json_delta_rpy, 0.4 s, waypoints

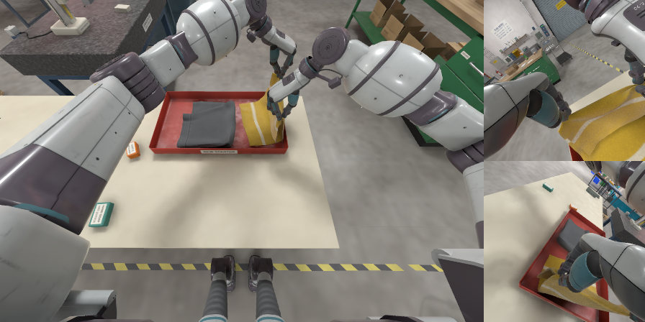R 628 -150 162, 1 -12 -99, 0 99 -12, 0, tips 20 44 154, 30 61 155, 5 62 154. L 827 -164 200, 0 -11 -99, 1 99 -11, 0, tips 19 -54 152, 31 -61 154, 5 -56 152. Base. Head 0 62. Camera 176 0 632, 47 0 -88, 0 -100 0

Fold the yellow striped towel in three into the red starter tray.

{"right": {"position": {"x": -0.1, "y": 7.4, "z": -14.4}, "rotation": {"roll": -3.8, "pitch": 0.0, "yaw": -0.5}, "thumb": {"thumb_x": 7.1, "thumb_y": 41.2, "thumb_z": -18.2}, "index": {"index_x": -2.7, "index_y": -25.9, "index_z": -12.7}, "middle": {"middle_x": 1.4, "middle_y": -12.7, "middle_z": -7.1}}, "left": {"position": {"x": 0.9, "y": 16.1, "z": -9.6}, "rotation": {"roll": -3.6, "pitch": 0.1, "yaw": 0.0}, "thumb": {"thumb_x": 7.1, "thumb_y": -32.9, "thumb_z": -16.7}, "index": {"index_x": -2.8, "index_y": 25.5, "index_z": -12.7}, "middle": {"middle_x": 2.1, "middle_y": 6.1, "middle_z": -4.0}}, "base": {"forward": -0.1, "left": 0.2, "turn_left": 0.0}, "head": {"pan": -0.1, "tilt": -0.1}}
